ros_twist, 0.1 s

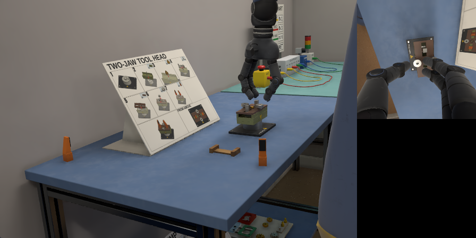R 749 -281 986, 8 2 -100, 96 25 8, 29, tips 0 -27 176, 15 25 178, -15 25 178. Camera -172 577 1233, 83 -50 -25, -53 -85 -7

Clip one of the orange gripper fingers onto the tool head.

twist: {linear: {x: -0.022, y: 0.103, z: 0.072}, angular: {x: -0.04, y: 0.21, z: 0.41}}
gripper: {position: 0.030}
thumb: {thumb_x: 0.000, thumb_y: 0.000, thumb_z: 0.000}
index: {index_x: 0.000, index_y: 0.000, index_z: 0.000}
middle: {middle_x: 0.000, middle_y: 0.000, middle_z: 0.000}
